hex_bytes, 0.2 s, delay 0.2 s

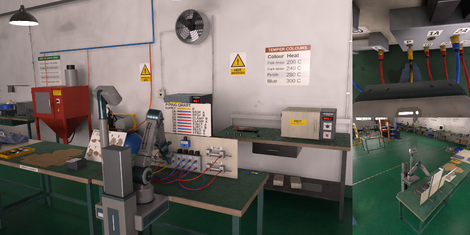R -78 722 2249, 24 87 44, 87 0 -49, 7. Base. Camera 1625, 0 16 99, 100 3 0

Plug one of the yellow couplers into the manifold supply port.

8487FD81E800800800EC2800800800
